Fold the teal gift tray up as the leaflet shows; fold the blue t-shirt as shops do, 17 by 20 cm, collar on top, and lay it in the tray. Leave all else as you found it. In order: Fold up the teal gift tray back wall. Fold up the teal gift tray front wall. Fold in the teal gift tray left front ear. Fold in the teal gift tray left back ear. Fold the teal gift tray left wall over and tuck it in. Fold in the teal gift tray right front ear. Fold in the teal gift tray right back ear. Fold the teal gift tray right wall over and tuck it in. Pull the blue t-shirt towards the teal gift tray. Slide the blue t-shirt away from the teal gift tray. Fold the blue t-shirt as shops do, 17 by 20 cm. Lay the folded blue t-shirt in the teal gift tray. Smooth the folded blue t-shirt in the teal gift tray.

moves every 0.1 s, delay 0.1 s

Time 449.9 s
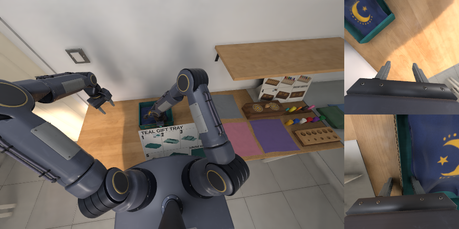C558 R482700345500600500487500599048e520575330 L404651353500600500446500416060e406551286 E492558

R502499492
R502497492
R502491494
R502485497
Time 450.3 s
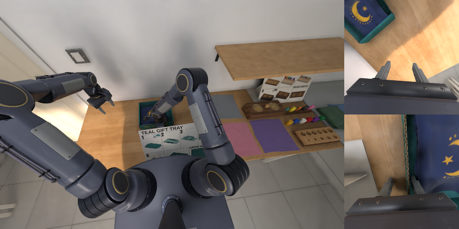C558 R482699343500600500487500599048e520573328 L404651353500600500446500416060e406551286 E492558

R501483498
R501483498
R500483499
R500481500
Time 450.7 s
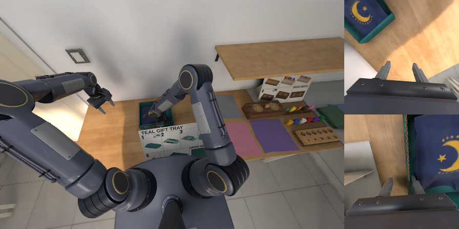C558 R482692342500600500487500599048e523568326 L404651353500600500446500416060e406551286 E492558

R501477500
R502472501
R502469502
R502470504500500500510
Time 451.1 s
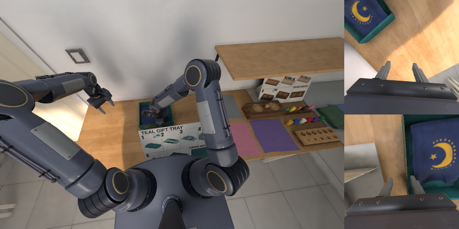C558 R482681343500600500487500599048e528561323 L404651353500600500446500416060e406551286 E492558

R504471510
R507473517500500500521
R508472522
R508471524500500500514
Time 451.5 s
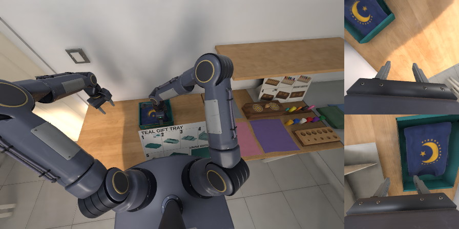C558 R484669350500600500487500599069e535557322 L404651353500600500446500416060e406551286 E492558

R508471525
R507471525500500500511
R506471525
R507471524500500500510
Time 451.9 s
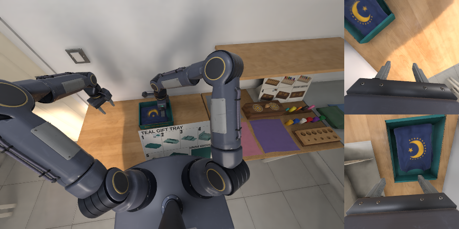C558 R487657360500600500487500599090e540555321 L404651353500600500446500416060e406551286 E492558

R507471524
R507472523
R505483514
hold
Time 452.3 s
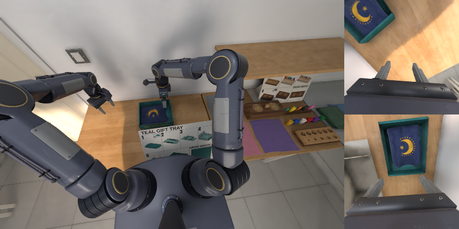C558 R489647369500600500487500599100e542555321 L404651353500600500446500416060e406551286 E492558

hold
R501500499
hold
hold
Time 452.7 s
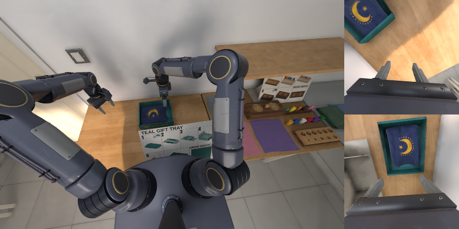C558 R490647369500600500487500599100e542555321 L404651353500600500446500416060e406551286 E492558

hold
hold
hold
hold
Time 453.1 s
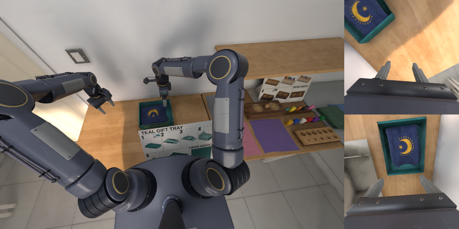C558 R490647369500600500487500599100e542555321 L404651353500600500446500416060e406551286 E492558

hold
hold
hold
hold
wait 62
done
